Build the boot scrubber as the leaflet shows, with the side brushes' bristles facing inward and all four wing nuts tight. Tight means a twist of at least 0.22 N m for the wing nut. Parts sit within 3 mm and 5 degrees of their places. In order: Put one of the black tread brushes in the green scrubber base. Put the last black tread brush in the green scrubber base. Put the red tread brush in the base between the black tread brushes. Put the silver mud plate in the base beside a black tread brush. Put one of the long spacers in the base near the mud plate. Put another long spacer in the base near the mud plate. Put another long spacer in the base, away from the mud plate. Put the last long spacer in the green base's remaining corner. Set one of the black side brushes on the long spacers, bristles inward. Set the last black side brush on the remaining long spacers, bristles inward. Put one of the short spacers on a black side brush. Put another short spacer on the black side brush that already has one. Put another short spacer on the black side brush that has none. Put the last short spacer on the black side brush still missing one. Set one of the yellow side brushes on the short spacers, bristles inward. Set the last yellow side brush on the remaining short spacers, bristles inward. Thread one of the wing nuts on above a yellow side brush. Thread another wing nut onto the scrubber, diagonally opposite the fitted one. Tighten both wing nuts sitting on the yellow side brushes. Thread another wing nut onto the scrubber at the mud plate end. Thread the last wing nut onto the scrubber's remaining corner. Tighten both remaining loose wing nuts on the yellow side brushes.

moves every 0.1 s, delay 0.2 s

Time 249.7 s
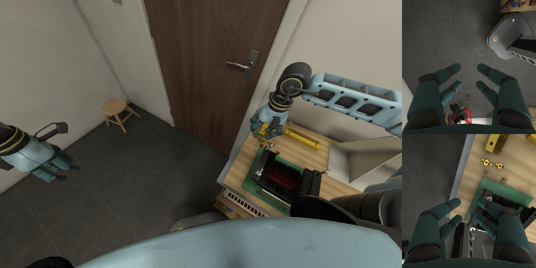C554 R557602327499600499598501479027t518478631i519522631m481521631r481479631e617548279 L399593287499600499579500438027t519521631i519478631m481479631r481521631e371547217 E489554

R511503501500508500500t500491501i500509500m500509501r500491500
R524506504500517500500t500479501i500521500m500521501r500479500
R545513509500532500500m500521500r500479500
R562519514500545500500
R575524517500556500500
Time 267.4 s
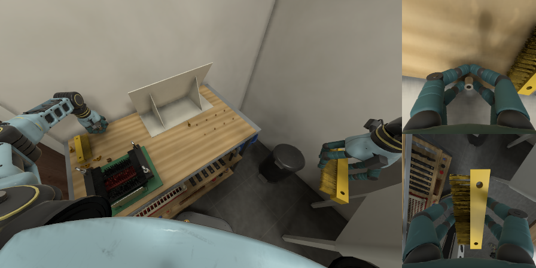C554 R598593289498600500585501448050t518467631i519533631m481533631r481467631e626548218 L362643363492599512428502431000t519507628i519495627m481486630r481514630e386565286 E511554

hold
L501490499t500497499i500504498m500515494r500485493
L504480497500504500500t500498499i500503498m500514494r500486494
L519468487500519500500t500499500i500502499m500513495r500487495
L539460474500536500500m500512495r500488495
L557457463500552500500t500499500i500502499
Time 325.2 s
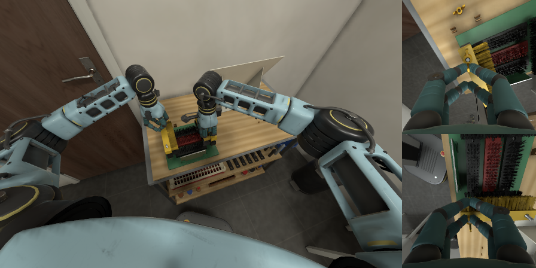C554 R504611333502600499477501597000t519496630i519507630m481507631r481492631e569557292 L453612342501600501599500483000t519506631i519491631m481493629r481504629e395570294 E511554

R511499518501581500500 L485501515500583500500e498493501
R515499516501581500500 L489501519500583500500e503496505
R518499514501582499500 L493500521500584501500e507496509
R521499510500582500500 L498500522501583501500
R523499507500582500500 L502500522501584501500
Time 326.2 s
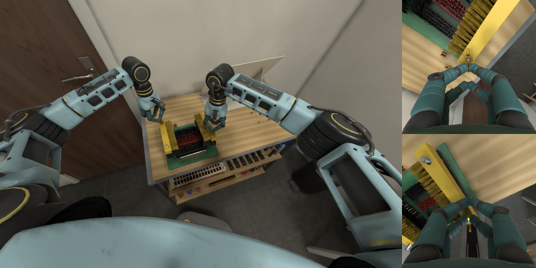C554 R513611342498600499596501471000t519496630i519507630m481507631r481492632e570560291 L447612355501600499431500427000t519506631i519492631m481493629r481504629e397565297 E511554

R514499481499581500500e518514492 L524500503501584501500
R510499479499581500500e514516492 L524500498501584500500
R505499478499581500500e511513493 L523500493501584500500
R501499478499581500500e507513494 L521500488501584500500
R496499478499581500500e503513495 L519500484500584500500
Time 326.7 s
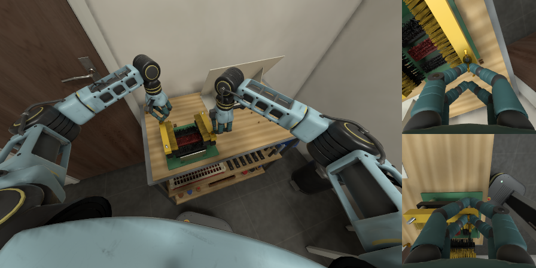C555 R518611337498600501521501402000t519496630i519507630m481507631r481492632e578564288 L454612357499600500404500528000t519506631i519492631m481493629r481504629e402565302 E511554

R492499480499581500500 L515500480500584500500
R488499482500580500500e496506500 L511500478500583500500
R485499486500578500500e493502502 L506500476500581500500
R484499489500572500500 L502500477500575500500
R488499493500553501500 L499500483500554500500
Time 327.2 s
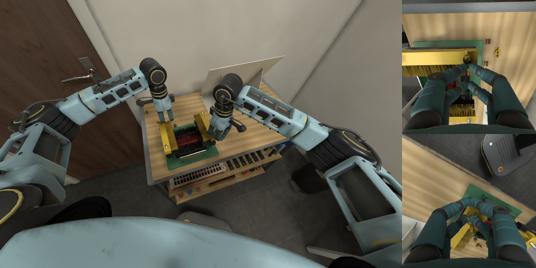C554 R516611330500600502425501434000t519496630i519507630m481507631r481492632e579569286 L461612352500600501482499598000t519506631i519492631m481493629r481504629e403564302 E511554

L499500490500532500500
hold
hold
hold
hold
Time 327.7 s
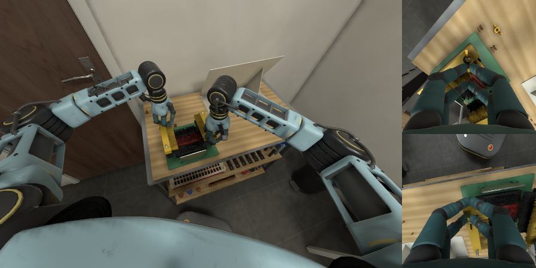C554 R513611328500600502401501484000t519496630i519507630m481507631r481492632e577570287 L461612348500600501539499592000t519506631i519492631m481493629r481504629e400563301 E511554

hold
Ri500486493r500517491 Lt500492496i500512495m500509496r500491496
Rt500505497i500491495m500489494r500512493 Lt500497499i500504499m500503499r500497499
Rt500496500i500500499m500499498r500501498 Lt500501500i500499500m500499500r500501500
Rt500490501i500507501m500507500r500494500 Lt500503500i500497500m500497500r500503500
Ri500507501m500507500r500493500 Lt500505500i500495500m500495500r500505500
Rm500507501r500494500 Lt500507500i500494500r500507501
Rt500497500m500504500r500497500 Li500497500m500497501r500507501
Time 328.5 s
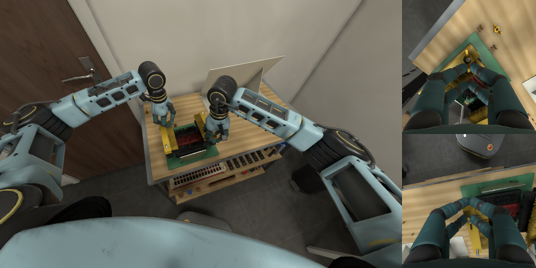C554 R513611328500600502401501485000t519492630i519508630m481509631r481490631e577570287 L461612347500600501539499592002t519508631i519490631m481491630r481506630e400563301 E511554

Rm500501500 Lt500503500m500498501
R501498499i500501500 L501498498
R501492499 L501492499m500499501
R500485500500499500500 L501485499500499500500
R500482502500492500500e498482506 L498481501500491500500r500501500e500491502
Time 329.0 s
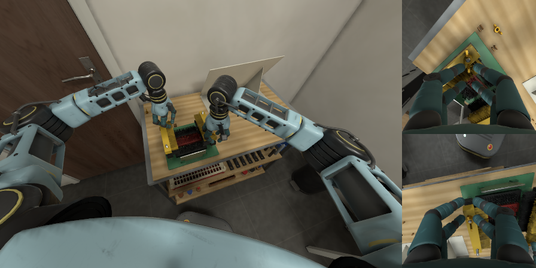C554 R513611328500600502401501485012t519485631i519514631m481515631r481485631e577570287 L461612347500600501539499592013t519515631i519486631m481487631r481513631e400563301 E511554

R499482506500481500500e498477507 L494482502500480500500
R499487509500460500500 L490487503500460500500
R499492510500441500500 L489493503500441500500
R499498511500427500500 L488498503499427500500
R499502511500420500500 L488502503499419500500
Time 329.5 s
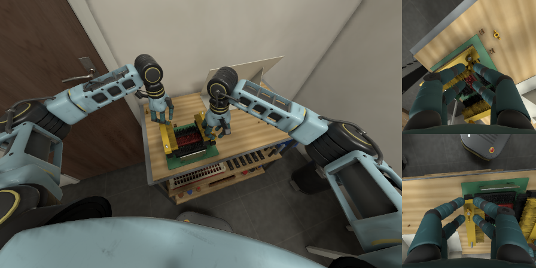C554 R513605330500600502405501469013t519485631i519514631m481515631r481485631e577564289 L459606348500600501523499597013t519515631i519486631m481486631r481514631e399561301 E511554

R499504511500417500500 L488502503500417500500
R499503510500416500500 L489502503500416500500e497501497
R500501507501415500500 L492501501500416500500e498500498
R500500504501415500500 L496500500500415500500
R500499501501415500500 L499499499500415500500
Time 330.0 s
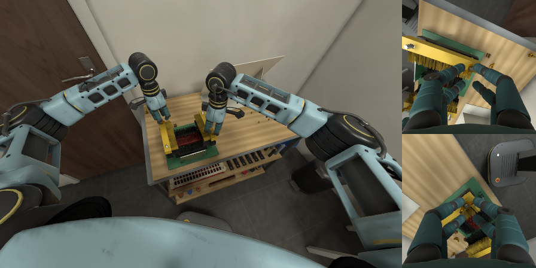C554 R512606335499600500477500403013t519485631i519515631m481515631r481485631e574560290 L454607350500600500429500571013t519515631i519486631m481486631r481514631e398562299 E511554

R501499500501416500500 L500499499500415500500
R501499499501416500500 L500499499500416500500
R501499498500416501500 L500499499500416500500
R501499499500415501500 L501499499500416500500e501504500
R501499499500415500500 L501499499500415500500
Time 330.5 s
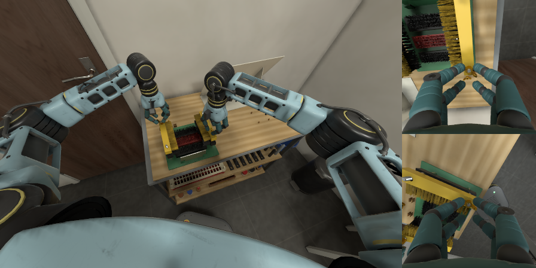C554 R511606335499600499577500436013t519485631i519515631m481515631r481485631e573557291 L453607350500600500405500467013t519515631i519486631m481486631r481514631e398563299 E511554

R501499499500415500500 L501499499501415500500
R500500499501416501500 L501500499501415500500
R500502499500416501500 L501502498501416500500
R501504498500420501500 L501503498500420500500e502505500
R501504498500440500500 L501503498500440500500
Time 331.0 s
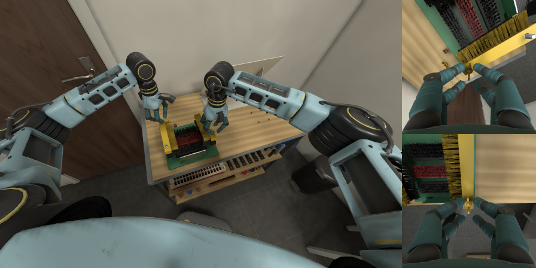C554 R511606335500600498591501541013t519485631i519515631m481515631r481485631e574555291 L453607350500600500488500401013t519515631i519486631m481486631r481514631e398565299 E511554

R501502498500464500500 L501501499500464500500
hold
hold
hold
hold
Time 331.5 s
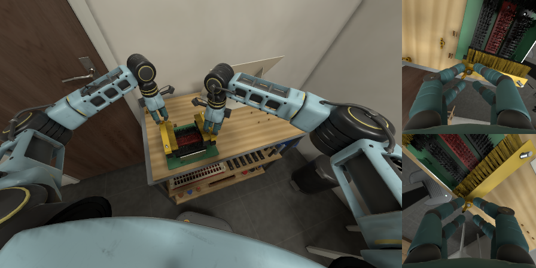C554 R512607335501600498540501592013t519485631i519515631m481515631r481485631e574554291 L454608350500600500558500418013t519515631i519486631m481486631r481514631e398566298 E511554

R501506499t500505500i500495500m500495500r500505500 L500507498t500494500i500505500m500506500r500496500
R501512499500504501500 L500512498500504500500
R501512499500523501500t500505500i500495500r500505500 L500513498500523500500t500494500i500505500m500506500
R501509498500546500500t500505500i500501500m500495500 L500508499500546500500t500494500i500505500m500498500r500496500
R501509499500564500500t500505500i500501500m500495500r500501500 L500505500500564500500i500505500r500496500
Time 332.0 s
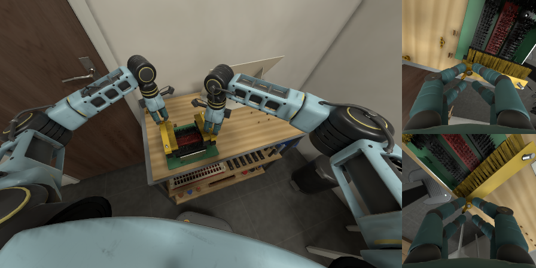C554 R511608335500600499539501592008t519489631i519512631m481512631r481488631e574555291 L453609350500600500558500419006t519511631i519488631m481490631r481512631e398567298 E511554

R501509499499574499500t500505500i500499500m500495500e498511499 L500502500500573500500i500505500r500496500
R502509500499578500500t500501499i500497499m500498499r500503499 L500501501500577500500r500496500e499494501
R502509500499579500500t500506496i500487495m500490494r500513495 L501501501500578500500i500502499m500501500r500499500
R502509500499579500500t500512492i500477489m500480488r500523488 L501500500500579500500t499490496i500514493m500513495r500489495
R501509500499580500500t500517490i500470483m500475483r500530482 L501500500500579500500t499483491i500525486m500523488r500479488
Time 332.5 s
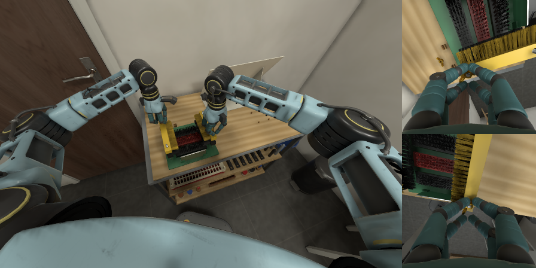C554 R511608335499600499591501542002t519495631i519513630m481506631r481488631e574557292 L453611350500600500487500401000t519506632i519492632m481489631r481507631e398566299 E511554

R500507500499580500500t500513492i500472485 L501500500500579500500t500478487i500532479m500529482r500473482
R500507500499580500500 L501500500500579500500
R500507501500580500500 L501499500500579500500r500474482
R500507501500580500500 L501499500500579500500e499494501
R501507502500580500500 L501499500500579500500
